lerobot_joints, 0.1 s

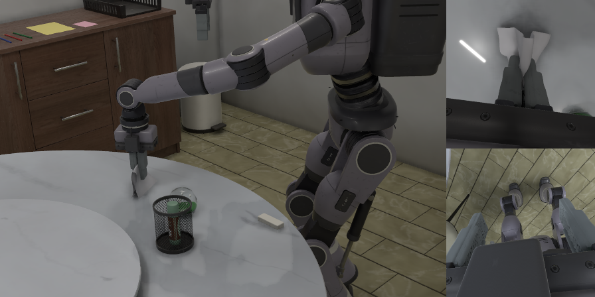R joints 99 3 -78 83 -82 104 -98, 402 29 308, 0 0 -100, 0 -100 0, 94. L joints 72 40 -86 54 -97 76 -83, 553 376 39, 0 0 -100, -99 13 0, 7. Torso joints 374. Camera 272 1851 762, 4 -91 -41, -100 -3 -4
{"right_j1.pos": 99.1, "right_j2.pos": 2.6, "right_j3.pos": -77.8, "right_j4.pos": 82.7, "right_j5.pos": -82.3, "right_j6.pos": 103.5, "right_j7.pos": -98.1, "right_grip.pos": 100, "left_j1.pos": 71.8, "left_j2.pos": 39.9, "left_j3.pos": -85.7, "left_j4.pos": 54.1, "left_j5.pos": -97.0, "left_j6.pos": 76.1, "left_j7.pos": -82.7, "left_grip.pos": 7, "t1.pos": 374.4}

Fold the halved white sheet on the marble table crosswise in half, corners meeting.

{"right_j1.pos": 99.1, "right_j2.pos": 2.6, "right_j3.pos": -77.8, "right_j4.pos": 82.7, "right_j5.pos": -82.3, "right_j6.pos": 103.5, "right_j7.pos": -98.1, "right_grip.pos": 100, "left_j1.pos": 71.7, "left_j2.pos": 40.5, "left_j3.pos": -85.6, "left_j4.pos": 55.3, "left_j5.pos": -97.2, "left_j6.pos": 75.5, "left_j7.pos": -82.1, "left_grip.pos": 6, "t1.pos": 374.4}
